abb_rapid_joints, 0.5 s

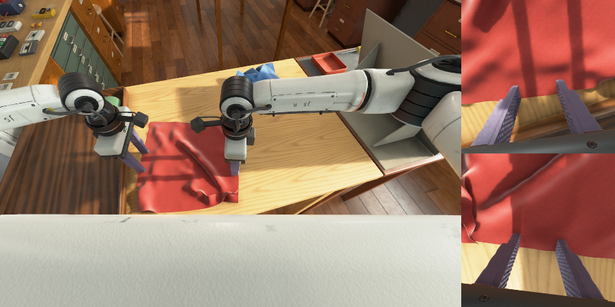R joints 80 16 -97 101 -102 83 -1, 387 -13 18, 0 -1 -100, 100 -4 0, 55. L joints 76 62 -93 115 -102 79 -31, 397 279 17, 0 0 -100, -100 -8 0, 55. Torso joints 353. Base. Head 0 60. Camera 137 0 505, 50 0 -87, 0 -100 0
T_ROB_R: MoveAbsJ [79.8,15.8,-97.2,100.8,-101.7,82.6,-1.5], vmax, fine, tool0;
T_ROB_R: g_MoveTo 54.6;
T_ROB_L: MoveAbsJ [76.3,61.8,-93.1,114.5,-102.4,79.2,-31.5], vmax, fine, tool0;
T_ROB_L: g_MoveTo 55.1;
Set_torso [352.9];
Set_base [0.0,0.0,0.0];
Set_head [0.1,59.9];

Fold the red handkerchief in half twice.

T_ROB_R: MoveAbsJ [79.0,15.6,-97.7,100.0,-102.5,81.9,-1.8], vmax, fine, tool0;
T_ROB_L: MoveAbsJ [75.3,61.3,-93.6,113.8,-103.5,78.0,-31.5], vmax, fine, tool0;
T_ROB_L: g_MoveTo 54.6;
Set_base [0.0,-0.1,0.0];
